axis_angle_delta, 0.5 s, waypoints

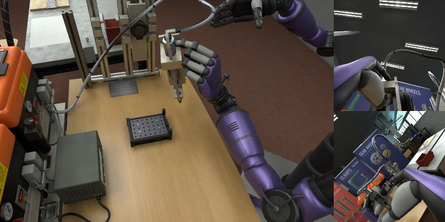R 670 -48 393, -7 99 -9, 100 7 0, 168, tips 26 -18 216, 37 182 218, 7 183 219, -22 184 213, -49 181 180. L 786 283 377, 94 12 32, 34 -32 -88, 25, tips 7 -42 216, 28 -108 216, 11 -79 110, -18 -75 97, -39 -74 88. Camera 443 969 863, 32 -59 -74, -86 -51 3

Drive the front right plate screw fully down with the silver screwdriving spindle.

right position: -0.1 0.0 0.0; rotation: -0.40 -0.74 -0.54 0.1; thumb: 0.0 0.0 0.0; middle: 0.0 0.0 0.0; ring: 0.0 0.0 0.0
left position: 1.3 4.7 5.5; rotation: 0.68 -0.63 -0.39 11.2; gripper: 1.0; thumb: 2.1 -3.9 -0.9; index: 0.2 1.5 -0.5; middle: 0.0 0.0 0.0; ring: -0.1 -0.1 0.1; little: 0.1 0.0 0.0
